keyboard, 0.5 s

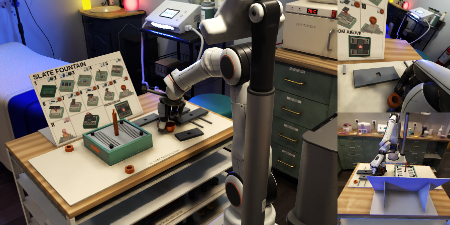R -69 733 1384, -24 97 1, 4 0 100, 25, tips 24 34 155, 24 98 156, 9 62 105, -14 57 94, -30 55 85. Base. Camera 740, -2 43 90, 100 5 0

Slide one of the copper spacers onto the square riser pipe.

> f2 x9 thumb 0 7 -1 index 0 -5 0
